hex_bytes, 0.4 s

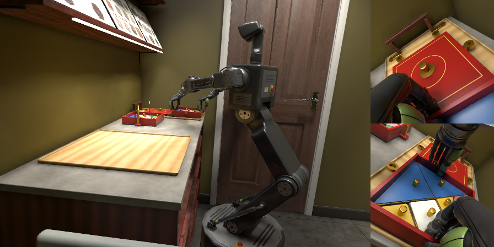R 144 288 1790, -8 99 -11, -98 -7 17, 2, tips 15 39 124, 21 55 126, 4 56 125, -13 56 121, -28 56 109. L -67 288 1797, 2 99 12, 99 0 -17, 2, tips 15 -38 124, 21 -54 125, 4 -55 125, -13 -55 121, -28 -54 110. Base. Camera 1196, 1 22 98, 100 -4 0

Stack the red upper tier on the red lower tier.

8057FF7EB800800800FEF80783A7DC7FF7DC7EC7FD7EB7F480E7CE7F080C7E77F68088057E0800800800FFF8077D07DE80081E7F17FF80E7FA80680C7FA800800800800800800
